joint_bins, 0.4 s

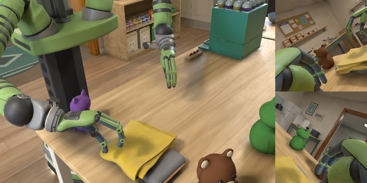R joints 55 95 93 58 -57 42 -65, 845 -375 121, 41 37 -83, 64 53 55, 41, tips 15 13 146, 23 69 144, 6 69 144. L joints -6 61 -2 99 -33 -42 -5, 750 -14 116, 43 -33 -84, -66 52 -55, 39, tips 15 -14 146, 23 -68 144, 6 -68 144. Torso joints 567. Camera 1297 -665 613, -64 56 -53, 69 72 -6

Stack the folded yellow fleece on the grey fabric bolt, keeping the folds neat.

104 84 64 146 86 95 250 62 128 130 128 128 125 128 128 126 128 128 128 128 128 128 128 128 83 128 128 128 128 128 128 128 128 128 128
